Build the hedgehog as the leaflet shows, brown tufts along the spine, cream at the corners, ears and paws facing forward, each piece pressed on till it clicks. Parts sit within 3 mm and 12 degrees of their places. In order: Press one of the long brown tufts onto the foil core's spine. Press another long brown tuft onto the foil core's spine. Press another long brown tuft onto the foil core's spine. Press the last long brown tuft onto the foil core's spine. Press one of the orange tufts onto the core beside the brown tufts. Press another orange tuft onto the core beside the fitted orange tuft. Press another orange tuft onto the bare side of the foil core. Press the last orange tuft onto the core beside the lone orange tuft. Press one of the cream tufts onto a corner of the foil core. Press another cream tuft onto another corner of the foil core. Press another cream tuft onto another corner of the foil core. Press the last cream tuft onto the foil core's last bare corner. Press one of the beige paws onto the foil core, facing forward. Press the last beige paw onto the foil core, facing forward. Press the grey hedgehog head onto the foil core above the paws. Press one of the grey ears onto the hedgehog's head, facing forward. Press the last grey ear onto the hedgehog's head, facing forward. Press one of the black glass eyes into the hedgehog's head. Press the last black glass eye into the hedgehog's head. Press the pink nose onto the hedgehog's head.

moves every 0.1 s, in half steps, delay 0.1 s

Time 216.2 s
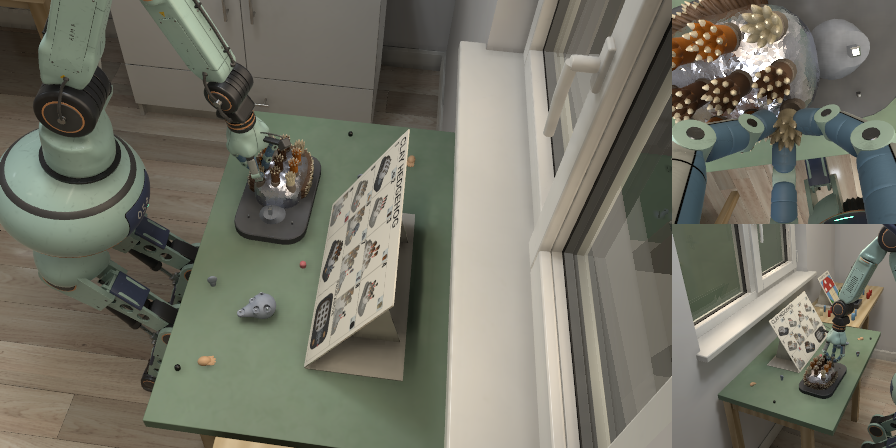C551 R464772510516598510421519442013t500486645i514508646m488507646e411635505

R500508502t500514493i477489485m523491485
R498508502t500512494i479490487m521492487
R498506500t500510495i481491489m519493489
R498506500t500512494i479490487m521491487
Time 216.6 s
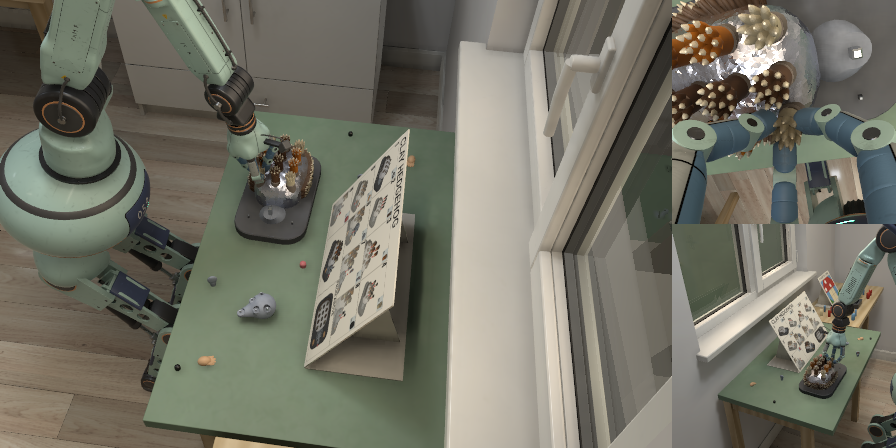C551 R464773510516598510420519442014t500486646i514508646m488508646e412636505

R498508500t500514493i477489485m523490485
R498508500t500515492i476488484m524489484
R496508500i476489484
R496510500
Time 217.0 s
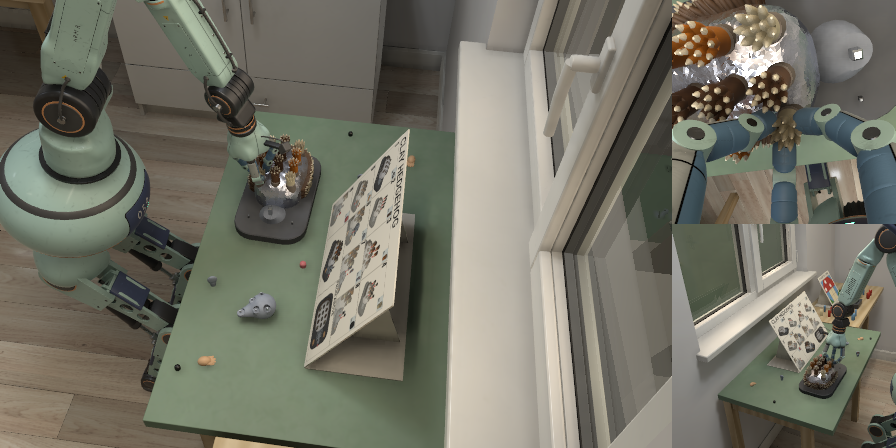C551 R464774509516598510421519442013t500486646i514507645m488507645e413636505

R500500500
Ri476490485m523491485
hold
R498500500
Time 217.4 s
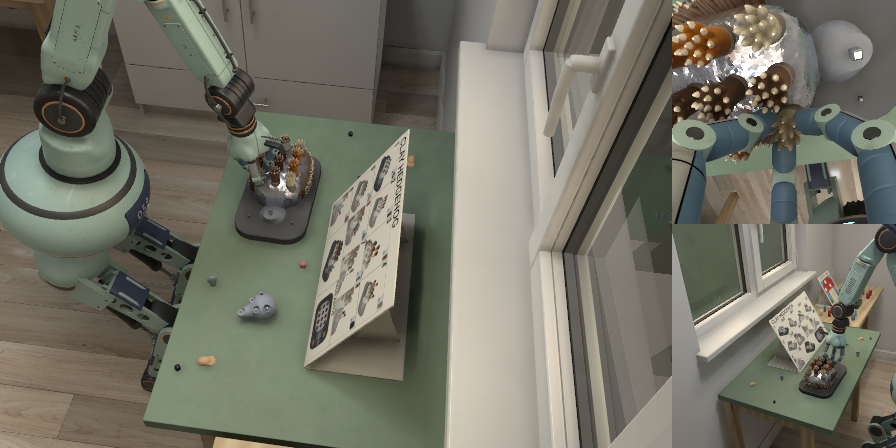C551 R464774509515598510421519442013t500485646i514508645m488507645e413636505

hold
hold
hold
hold
R498498500
hold
hold
R498498500
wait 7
Rt500508496i487495493m512495493
R496498500t500499500i499500500m501500500
R496496500t500498500i502501500m498501500
R496492500t500497500i503502500m497502500
R498486498
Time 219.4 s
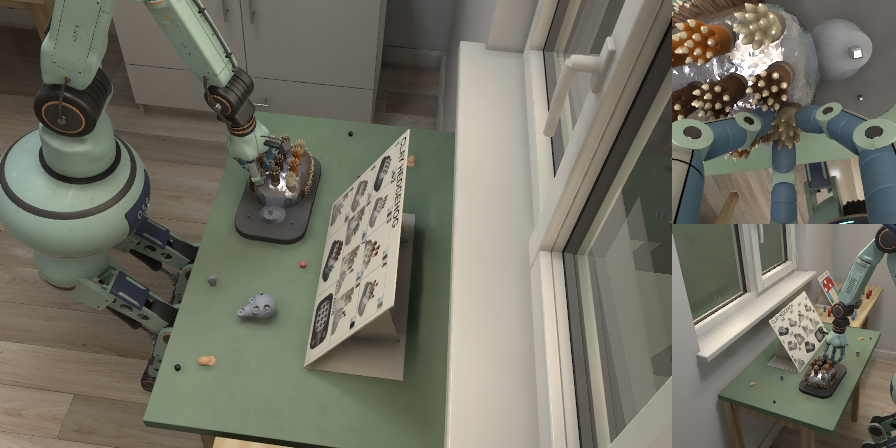C551 R464774510515598510421518442018t500482646i517509646m487508646e412636505

R498478498
R498472500i499500500
R500468500t500499500m499501500
R500466500t500498500i500500501m498501500
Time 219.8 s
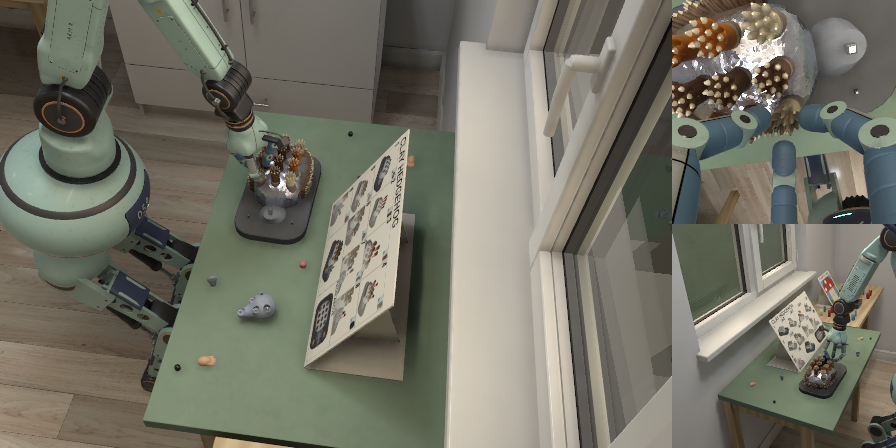C551 R463768509515598510420519442022t500481646i518510646m485509646e406633506

R502466500i501501501m497501501
R504464502m498501501
R506464503
R511468505500498500500
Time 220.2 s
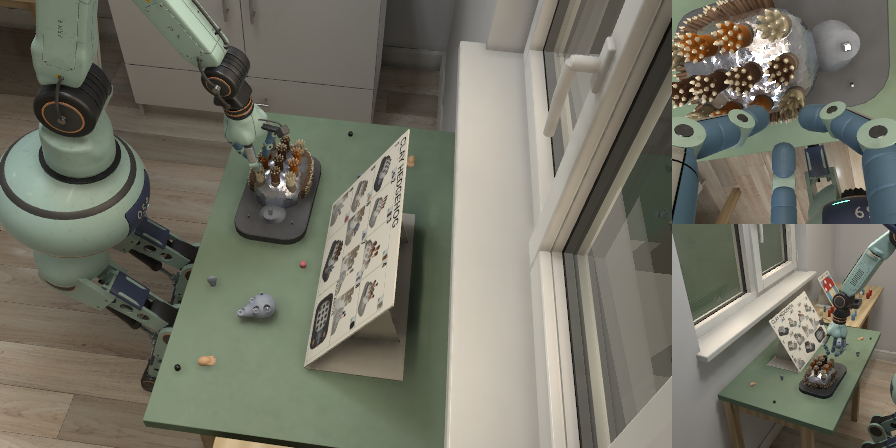C551 R464761510516598510421519442025t500479646i518510647m482510646e399631506

R519472506500494500500m499501500
R525480510498488500500
R529486511498482500500
R529492513498478500500
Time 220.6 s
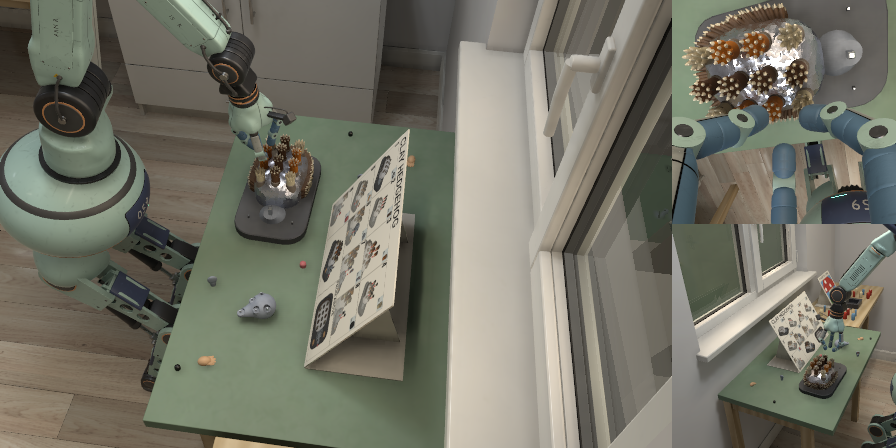C551 R468755511515598510425518437026t500479646i518510647m482511646e399631506

R530496515498476500500
R531500513498474498500
R533502513500474498500
R533504513500474498500
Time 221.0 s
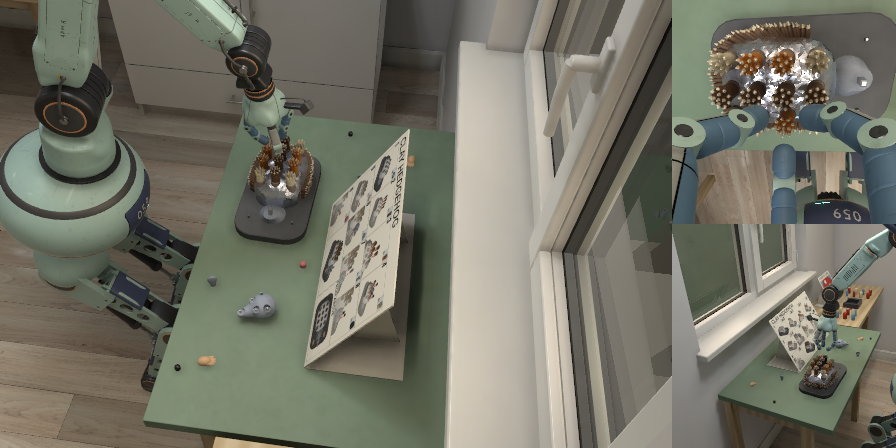C551 R475754514513598511438517423026t500479646i518510647m481511646e405633506

R531504513498474498500
R531504513498474498500
R531504511498472498500
R531506513498470498500
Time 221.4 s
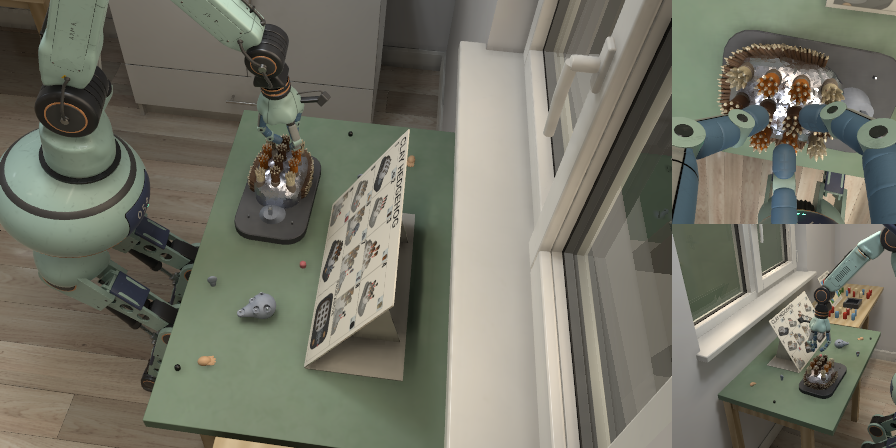C551 R482755517512599512455516412026t500479646i518510647m481511646e412635507

R531506513498472498500
R531504513498472498500
R531504513498470498500
R533506513498468498500
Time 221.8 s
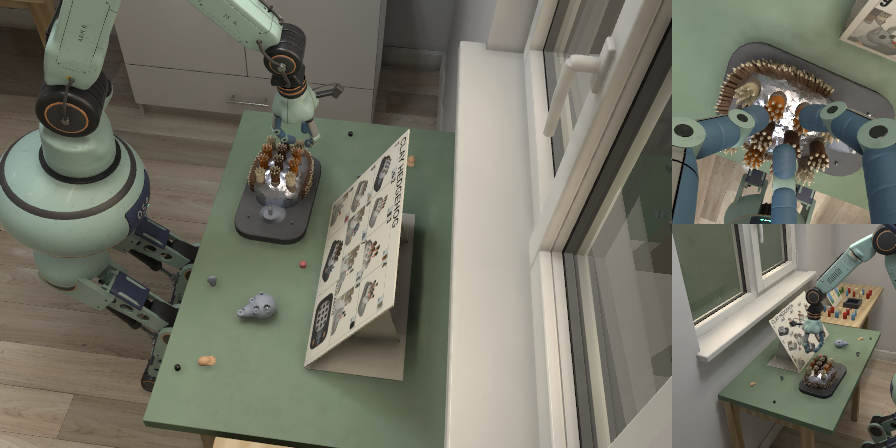C551 R489756520510599513476515404026t500479646i518510647m481511646e418638508

R531506513498470498500t500499500i501501500
R529506513498470498500
R531506513498468498500t500498500i501501500m499500500
R531506513498466498500
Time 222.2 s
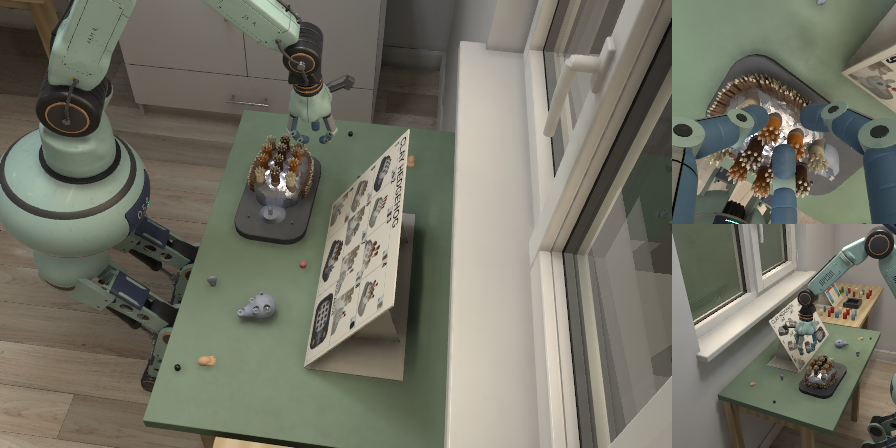C551 R496758523507599513500513401027t500478646i519511647m481511646e425642509

R531504513498466498500i501500500
R533504513498468498500i501500500
R531506513498470498500
R519504508500482498500
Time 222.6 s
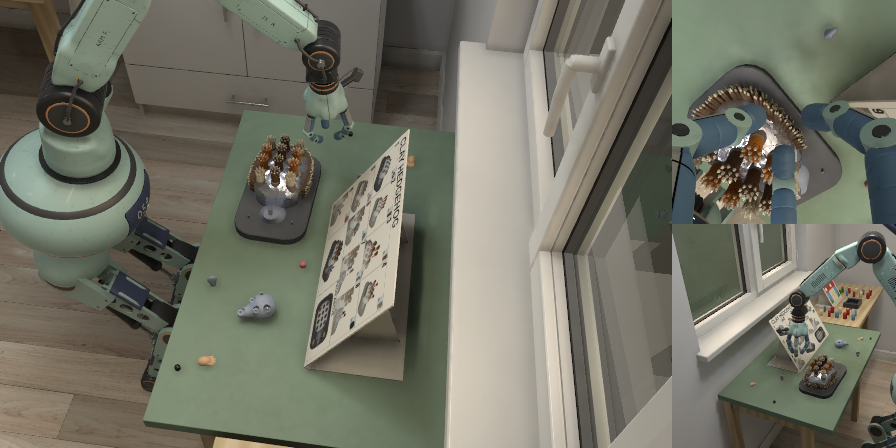C551 R503759526505599513525511404029t500477646i520511647m481511646e431646510

hold
hold
R515502507498486500500t500499500m499501500
R529506513496472498500i501501500
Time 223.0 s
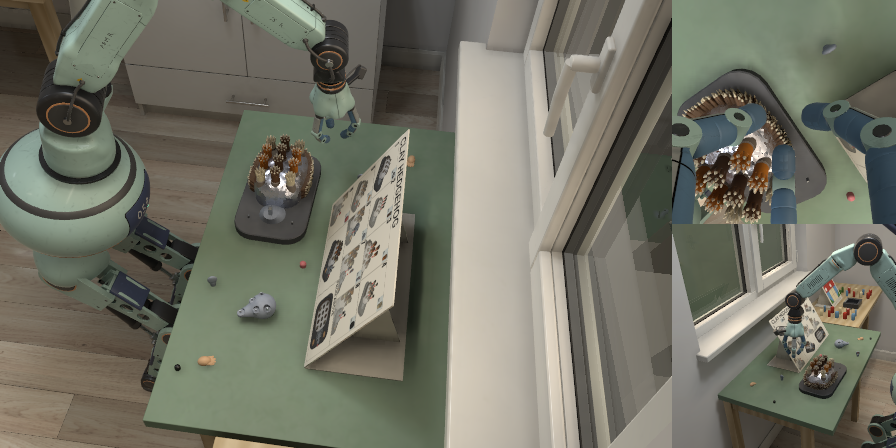C551 R505759527505599513532511406029t500477646i520511647m480511646e433647511

R533508513498466498500
R533506511498466498500t500499500m499501500
R531504511498468498500
R531504513498466498500i501500500
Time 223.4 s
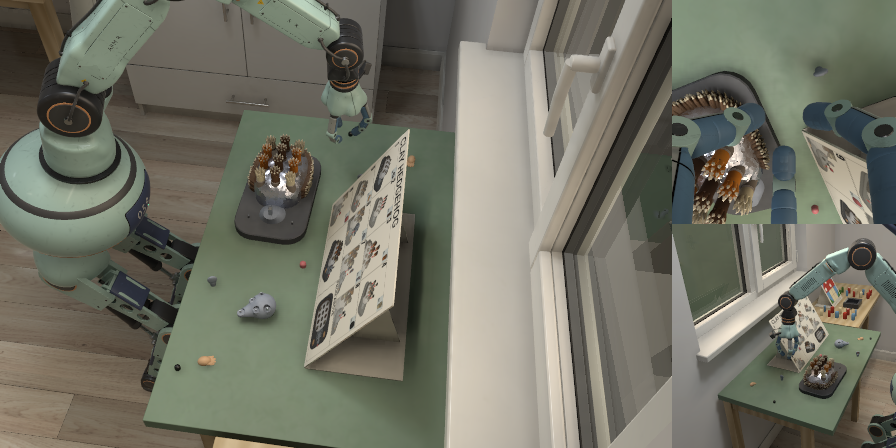C551 R512760529502599511554508416032t500476646i521512647m479512646e439652513

R532504515498466498500m499500500
R532504515498468498500t500499500i501501500
R531506513496468498500m499500500
R532506515496466498500i501501500m499501500
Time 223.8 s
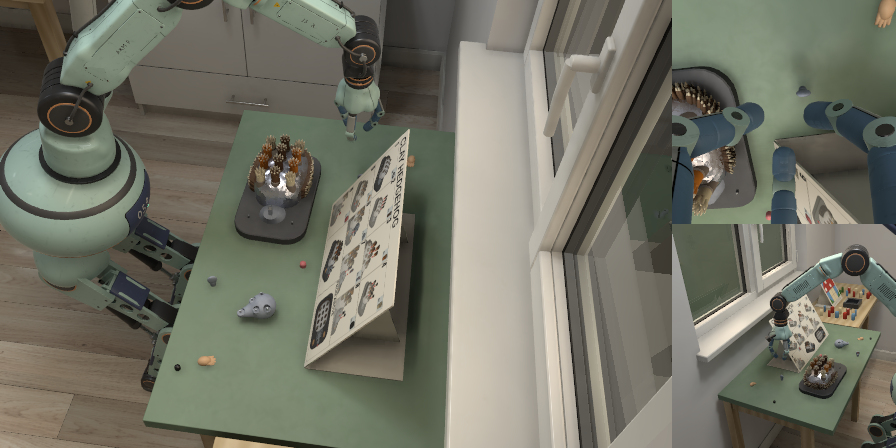C551 R519761533501600510574506433034t500475646i522513647m478512646e444658515

R532506515498466498500
R531506513498468498500t500499500m499501500
R531506513498470498500
R531506513498470498500t500499500i501500500
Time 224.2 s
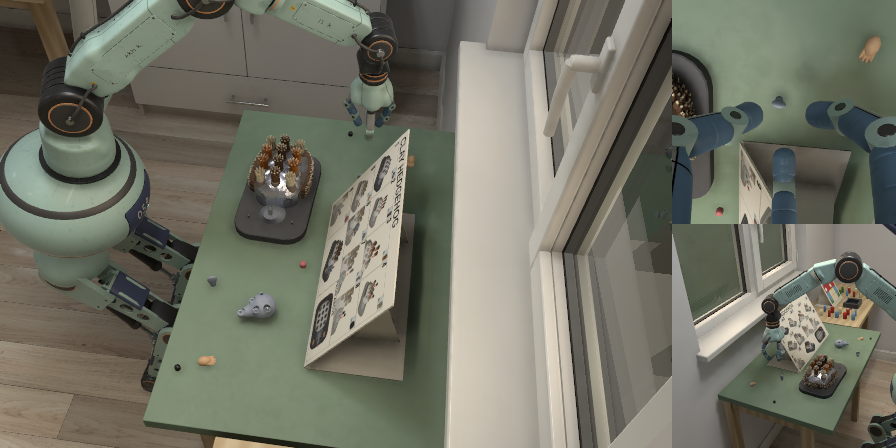C551 R526762536499600507589504454036t500474646i522513647m477513647e450664517

R531506513498470498500
R531508513498470498500t500499500m499500500
R529512513498470498500
R529516513498470498500t500499500i501501500m499501500
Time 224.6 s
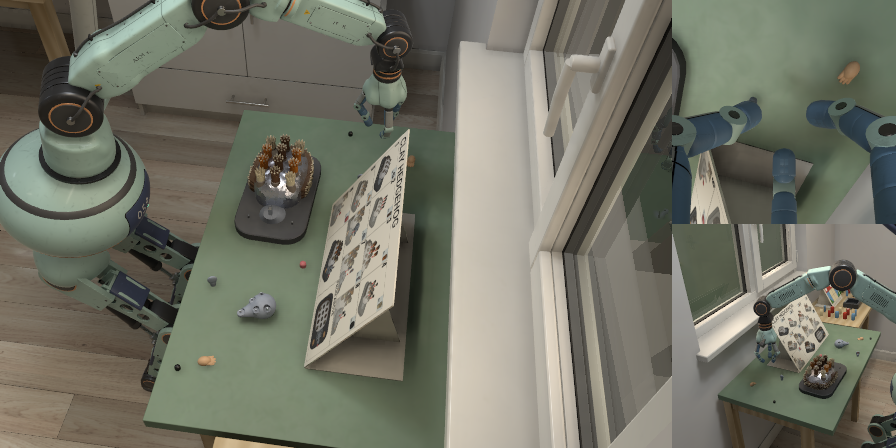C551 R533764538498600505597503476037t500473646i523513647m477513647e455672520

R529518513498472498500
R527518511498472498500
R527520509498472498500
R527522509498472498500
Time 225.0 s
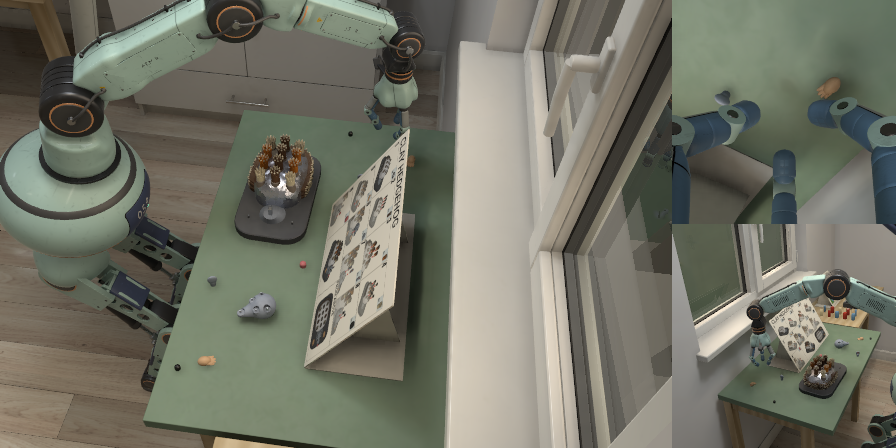C551 R539768541498600503600502498039t500472646i524514647m476514647e460681522

R525524510498474498500
R523526510498476498500
R521526508498476498500
R519526506500476498500
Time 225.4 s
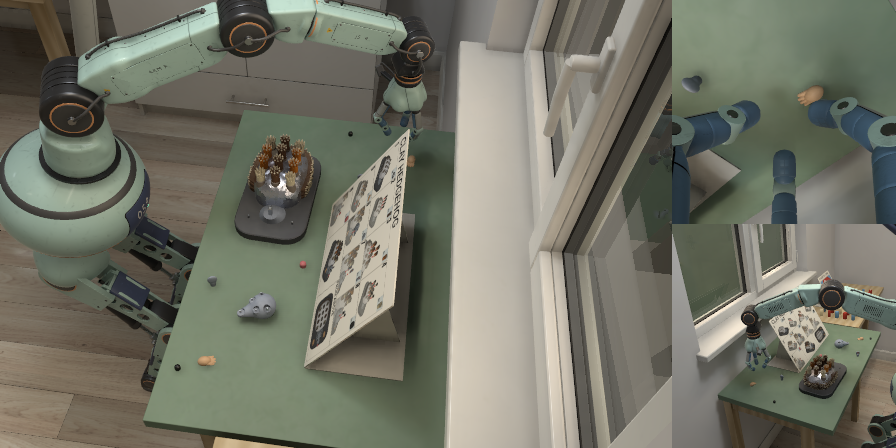C551 R545773543498600501598501517039t500472646i524514647m476514647e463691525

R517528508500478498500
R517528508498480498500
R519528506498484498500
R518528504500490498500
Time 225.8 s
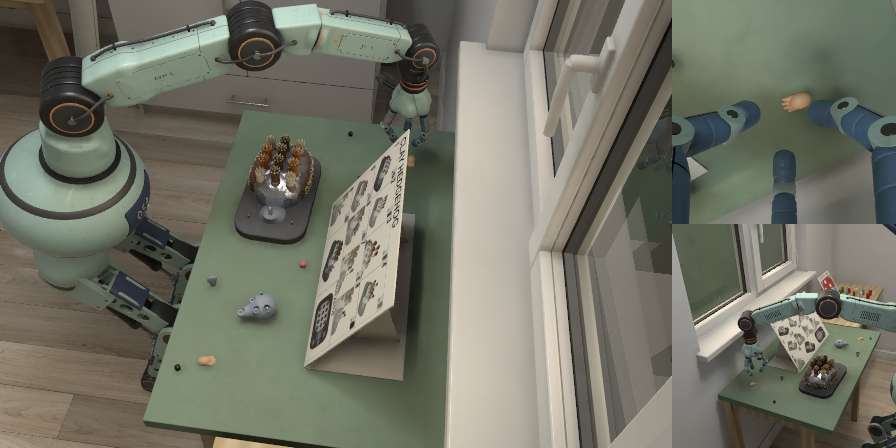C551 R549779545499600500594501533039t500472646i524514647m476514647e466701526

R515526505
R513520505
R508512503
R504508502
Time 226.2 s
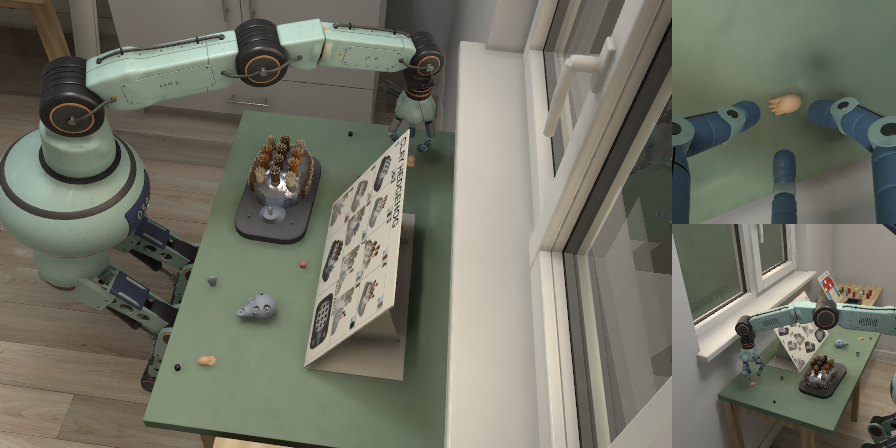C551 R552784545500600500593500536039t500472646i524514647m476514647e468711527

hold
hold
hold
R502504500t500502500i496498499m503498499
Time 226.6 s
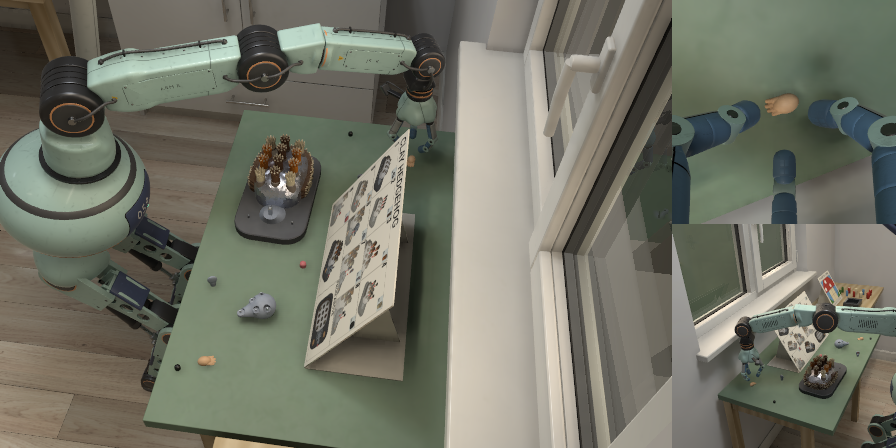C551 R552785546500600500593500536039t500472646i524514647m476514647e468711527

R502508500t500506498i491495496m508495497
R502510502t500501500i497498499m502499500
R502510502500498500500t500505499i493496498m507496498
R500512500t500498501i502501501m498501501
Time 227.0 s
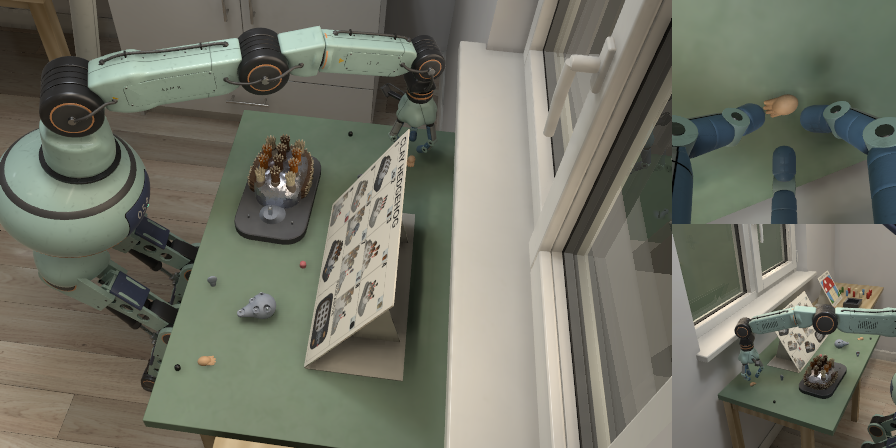C551 R552786546500600500593500536030t500476646i519511645m480512645e468715527

R500512500t500505499i495497498m506496498
R502512502t500499501i504502502m497502502
R502512502t500499501
R500512502
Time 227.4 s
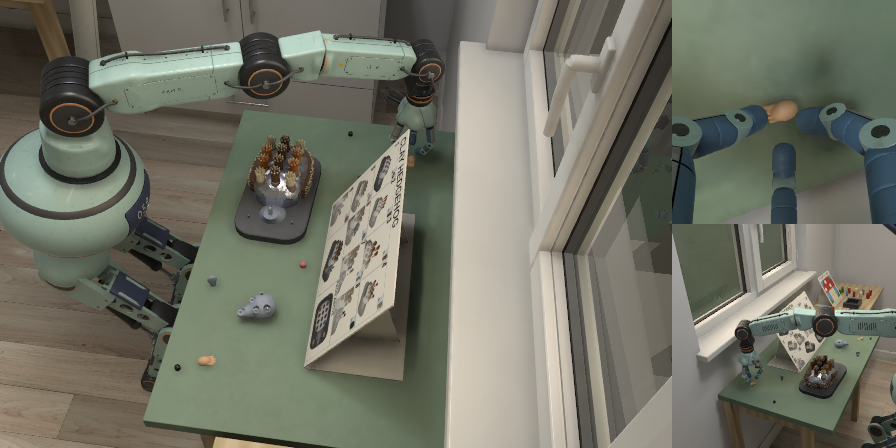C551 R553789546500600500593500537026t500478646i518510645m482510646e468718528

R500510500
R502512500
R502512500
R500512500
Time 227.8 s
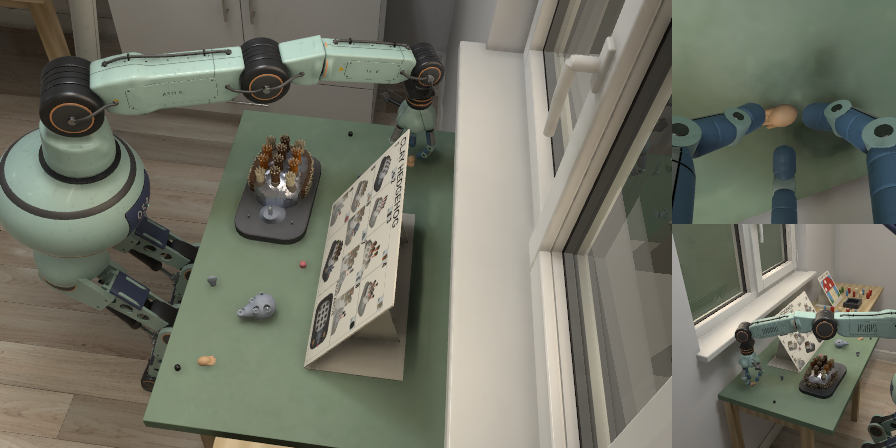C551 R553792546500600500593500537031t500476646i520512647m480512647e468722528

R500510500
R500512502
R502512502
R500512500
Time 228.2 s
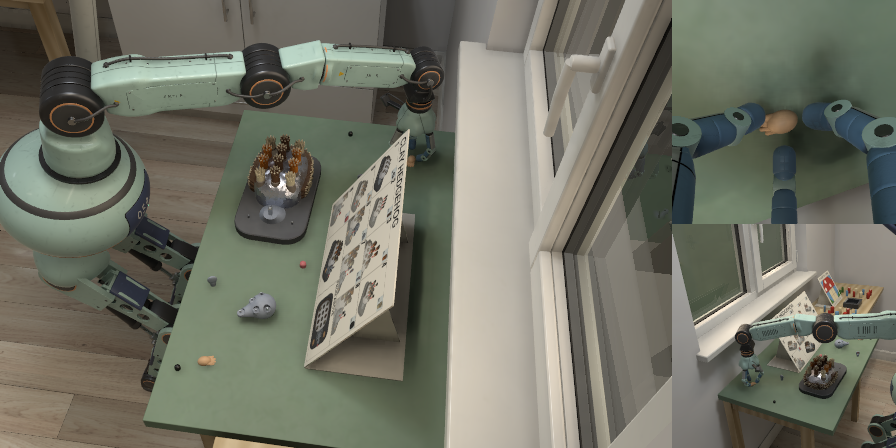C551 R553794546500600500593500537031t500476646i520512647m480512647e468725528

R500512500
R500512500
R500506500
hold
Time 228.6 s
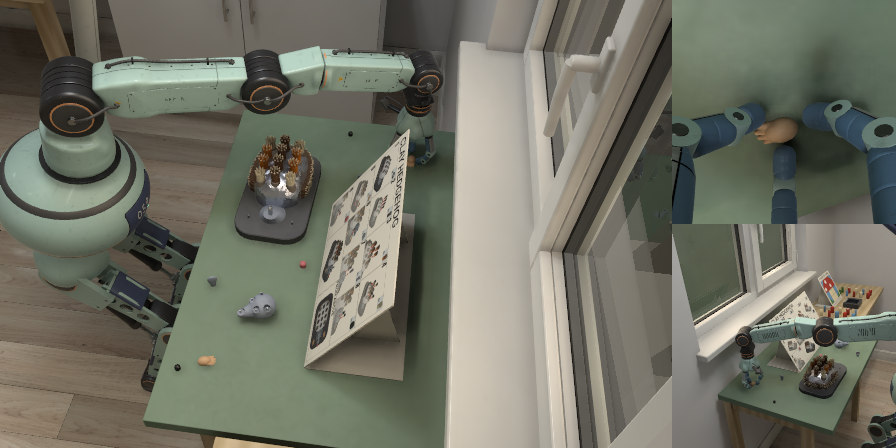C551 R553797546500600500593500537031t500476646i520512647m480512647e468728528

hold
R500500498
R500502498t500505500i496498500m505497500
hold
R500500498t500505500i496497500m505497500
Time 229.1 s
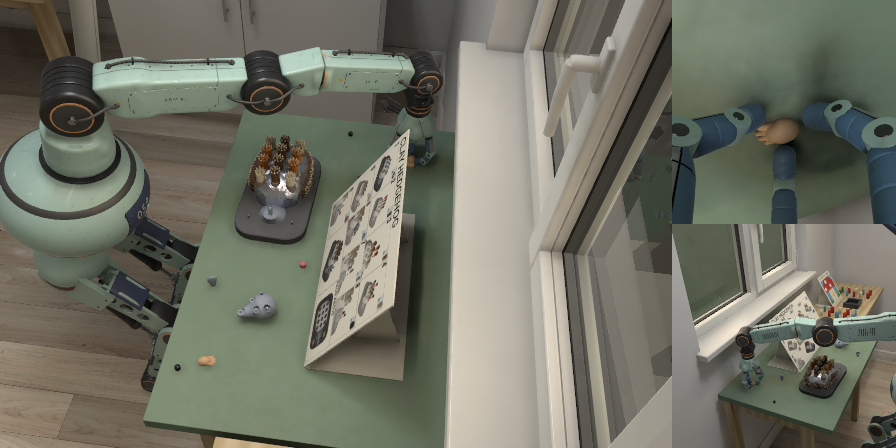C551 R553797546500600500593500537027t500479647i519511647m482511647e468727528

Rt500505500i496497500m505497500e500508500
Rt500505500i496497500m505497500e500510500
R500500500t500505500i495498500m505497500
Rt500503499i496498498m505497498
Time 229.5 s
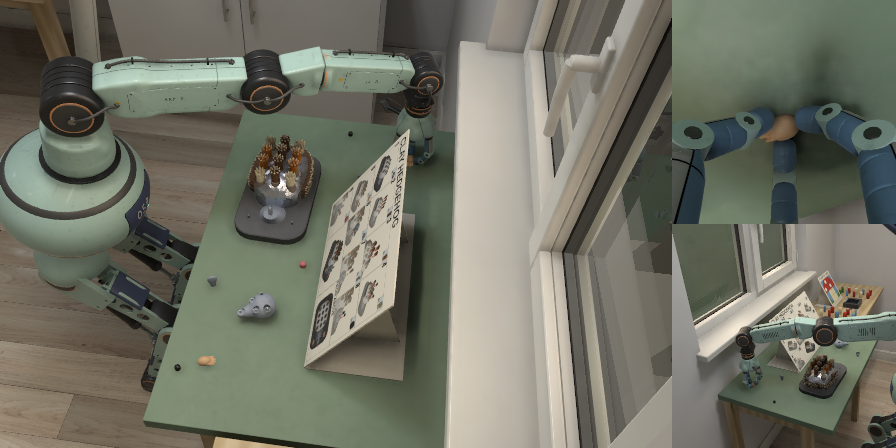C551 R553797546500600500593500537017t500484647i515508647m486508648e468727528

Rt500509495i488494493m512493492
Rt500514492i482490488m519488487
Rt500516491i480489487m520488486
Rt500515492i482490489
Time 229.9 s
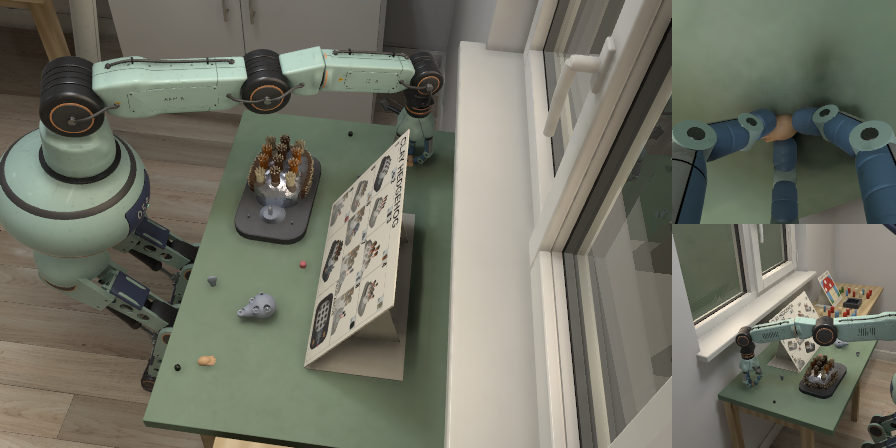C551 R553797546500600500593500537013t500486646i513507646m488508646e468727528

R500500500t500512493i485492491m516489489
R500498500t500506497i492496496m509493495
R500488500t500501500i497499499m503497498
R500470498m504497498
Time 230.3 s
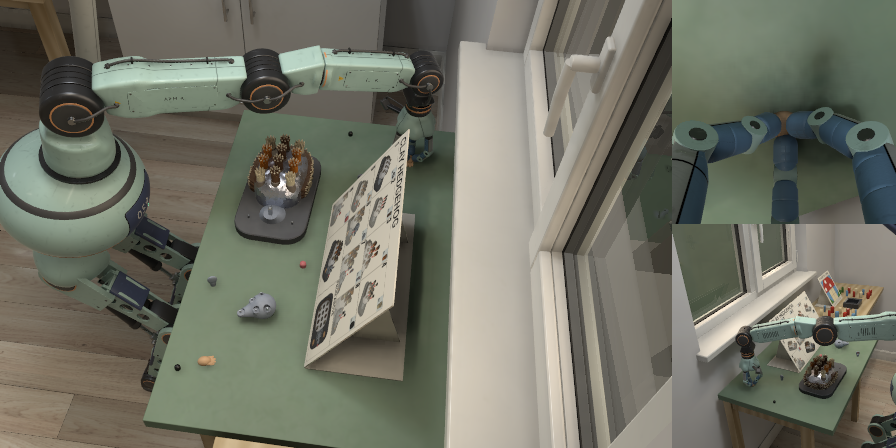C551 R553796546500600500593500537005t500489644i508504643m491506645e468725528

R496450496500498500500t500502499i498499499m505496497
R491432495t500503498i496499498m506496496
R487418493t500504498i495498498m507495496
R479414488t500505498i494497497m508495495
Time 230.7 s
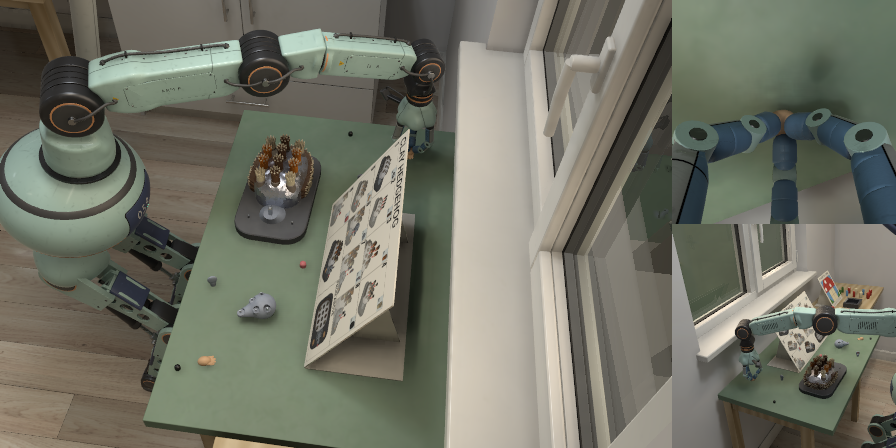C551 R552784545500600500593500538005t500488644i508504644m491506645e467707526

R468414481t500506497i494497496m509494494
R455426470i493496496m510494494
R444444461t500507496i492496495m511493493
R435462454t500508496i491495495m512492492
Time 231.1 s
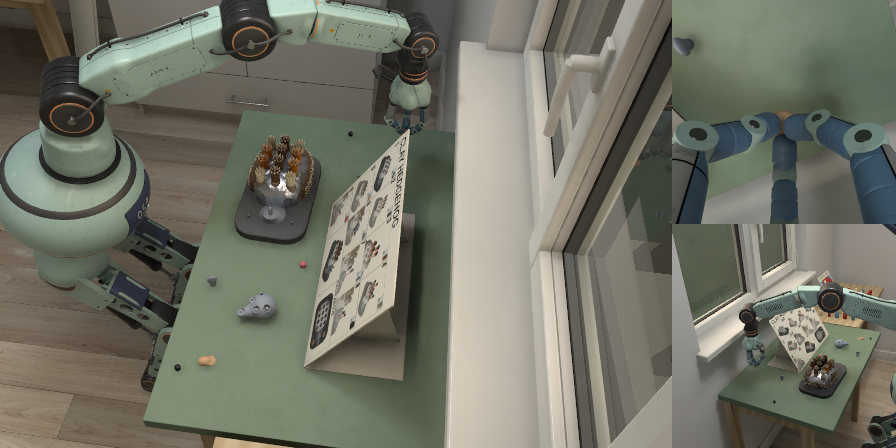C551 R544767540500600500593499538004t500489645i508504643m491506645e459680522

R429478453500498502500t500509495i490495494m513492491
R425486451i490494493m514491490
R425488451t500511494i489494492m515491489
R425488451i488493492m516490489
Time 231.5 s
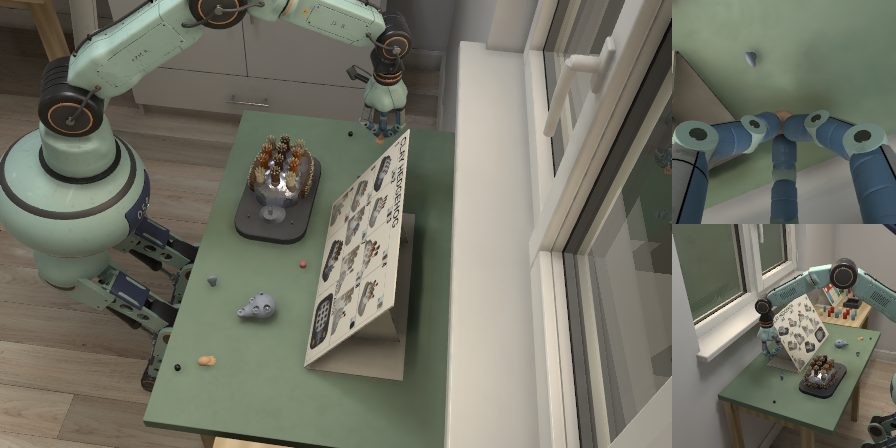C551 R528762529500600501592499538004t500488645i507504643m491506645e448662515

R425488449498498502500
R425488451
R425488451
R425488451
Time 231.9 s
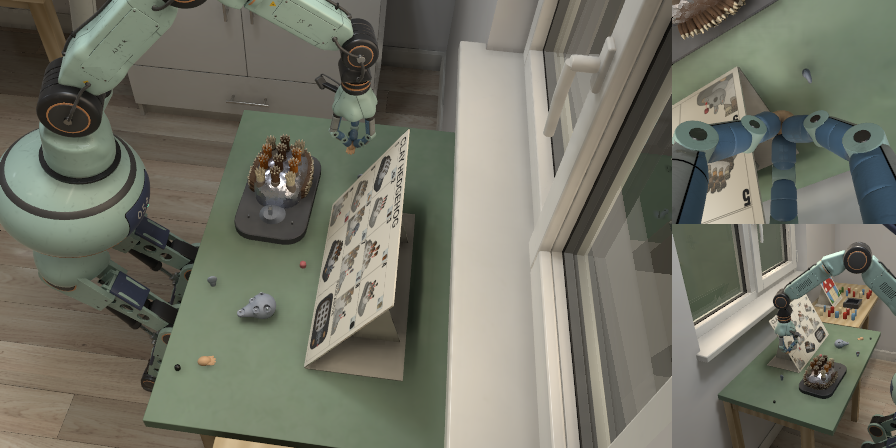C551 R511759518500600500592500539003t500488645i506503642m491505645e436650510

R423488449
R421492451
R421496455
R422500457500498502500
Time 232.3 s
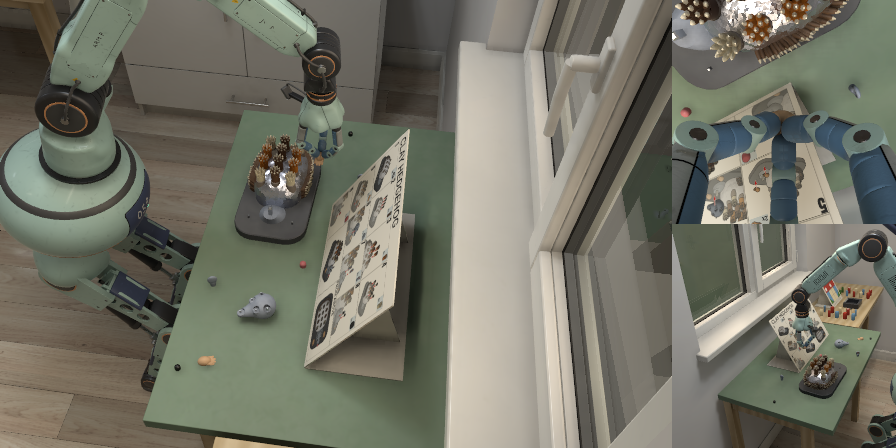C551 R494757507500600500592500539003t500488645i506503642m491505645e423641506

R418504458t500509495i492495495m513492491
R414508462t500508496i494496496m511494493
R414510466t500509495i492495495m513492491
R417514468t500511494i490494494m515491490
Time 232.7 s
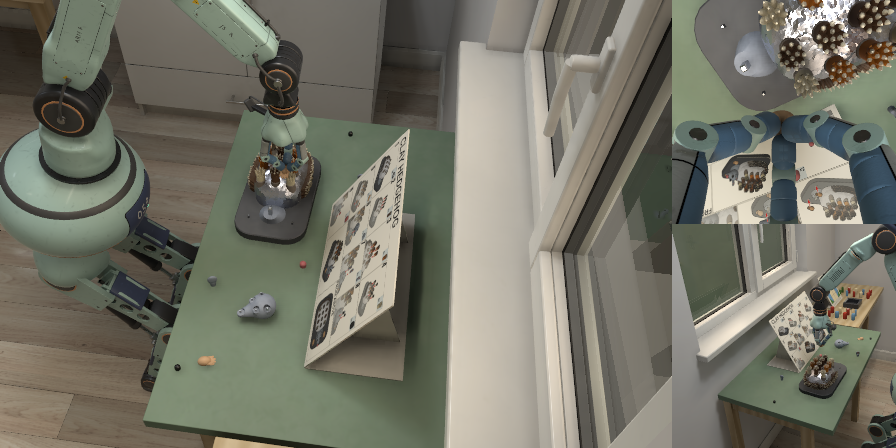C551 R475758498500600501592500540003t500488645i506503642m491505645e411635504

R421520469i489494493m516491489
R431538474t500510494i491495494m514492490
R446556481500498500500t500512494i489494493m516491489
R473572495t500510494i491495494m514492490
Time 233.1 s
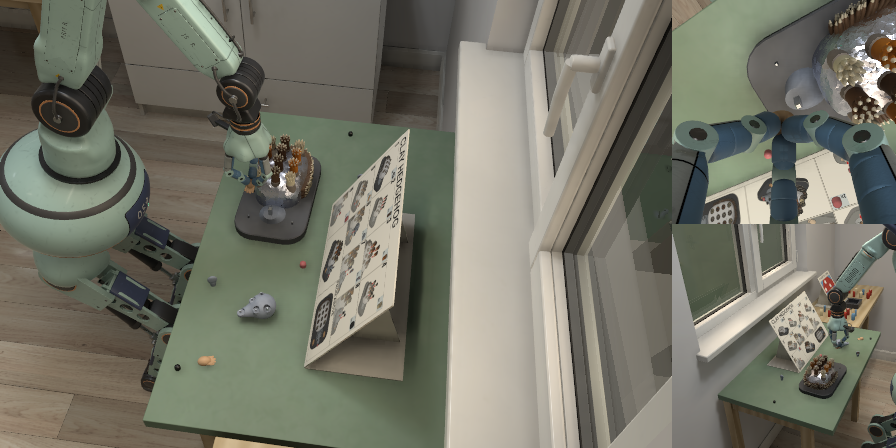C551 R459765492500600501592500540003t500488645i506504642m491505645e408634503

R496580504t500511494i489494493m516491489
R505572510
R505556508
R503538506
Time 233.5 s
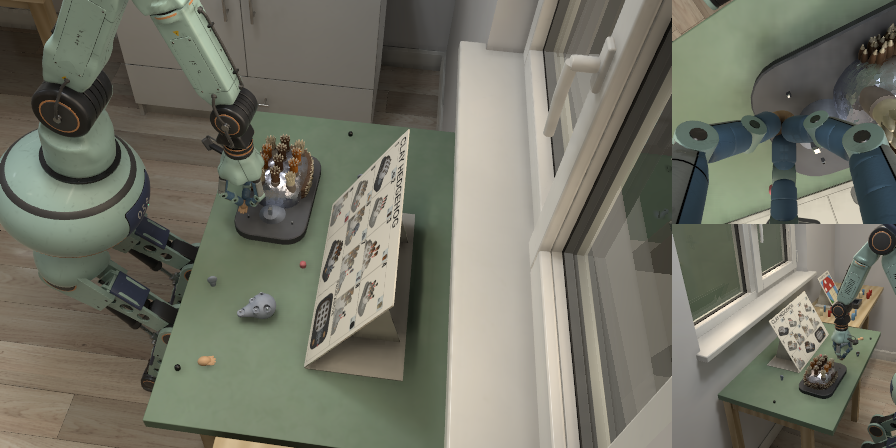C551 R458781493500600501591500541003t500488645i506504642m491505645e422641501

R502522504
R502510502t500507496i495497497m510494493
hold
hold
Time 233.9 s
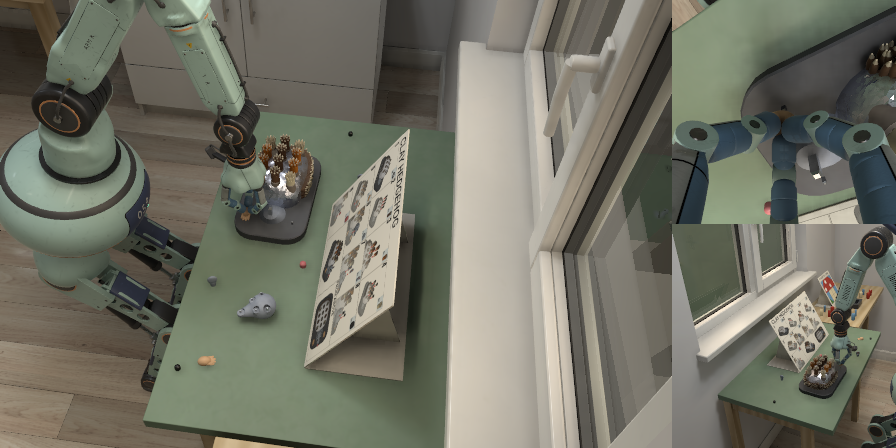C551 R458786494500600501591500541003t500488645i506504642m491505645e425643500

hold
R500500496
R499500490
R496500482
